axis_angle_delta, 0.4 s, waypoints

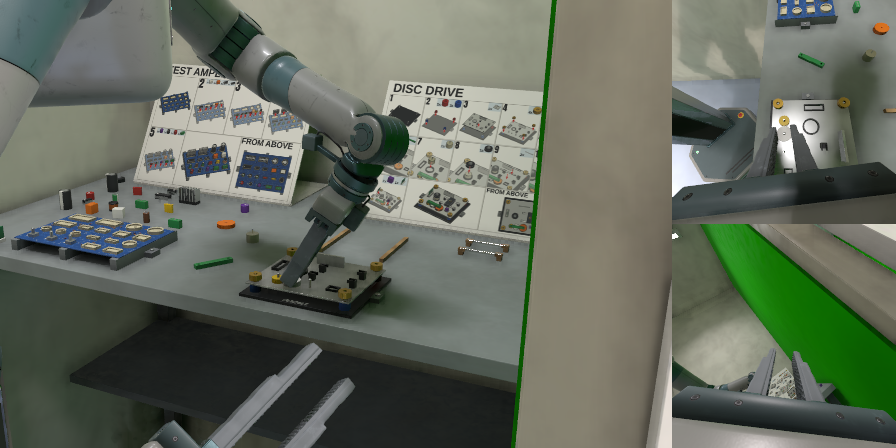R 220 -215 169, 81 36 46, 59 -43 -69, 30. L 354 323 42, -41 30 -86, 59 81 0, 24. Base. Camera 23 -802 512, 32 89 -31, 94 -33 1

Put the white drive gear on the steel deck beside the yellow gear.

right position: 0.0 0.0 0.0; rotation: 0.06 -0.98 0.19 0.4
left position: 0.0 0.0 0.0; rotation: -0.44 -0.90 0.03 0.2; gripper: 3.9
base: 0.0 -0.1 0.0
